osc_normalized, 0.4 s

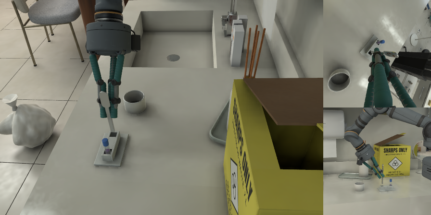R 462 274 92, 1 -58 -82, 0 -82 58, 12. Base. Camera 663 -228 540, -12 75 -65, 99 11 -6

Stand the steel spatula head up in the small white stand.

[-0.005, 0.001, -0.025, -0.010, 0.018, 0.000, 1.00, 0.000, 0.000, 0.000]
